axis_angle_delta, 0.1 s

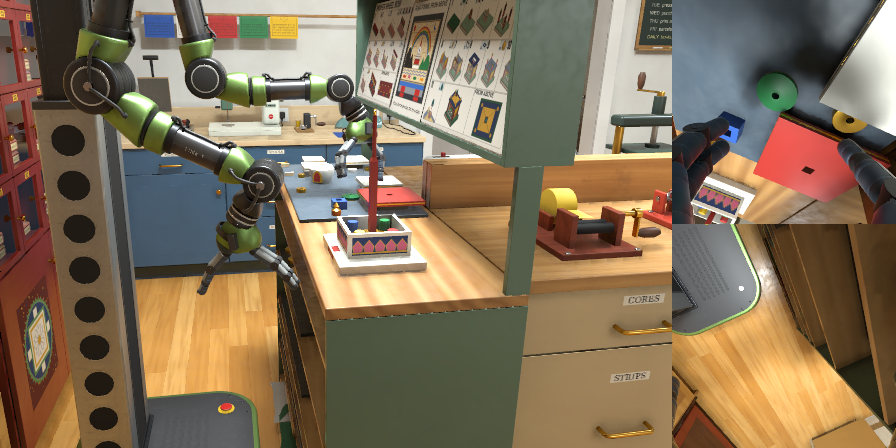R 222 -251 791, 13 -7 -99, 95 -29 14, 126, tips 0 -98 131, 12 98 131, -12 98 131. L 541 139 940, -7 -36 -93, 95 27 -17, 100, tips 0 59 145, 12 -58 146, -12 -58 147. Base. Camera 202 -1360 1277, 17 94 -30, 98 -18 1

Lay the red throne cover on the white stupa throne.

right position: -0.7 0.3 3.7; rotation: -0.16 -0.11 0.98 17.9; thumb: 0.0 0.3 0.2; index: 0.0 -0.3 0.2; middle: 0.0 -0.3 0.2
left position: 0.5 0.0 -0.3; rotation: 0.37 -0.87 0.32 0.3; gripper: 10.0; thumb: 0.0 0.0 0.0; index: 0.0 0.0 0.0; middle: 0.0 0.0 0.0
base: 0.0 0.0 0.0
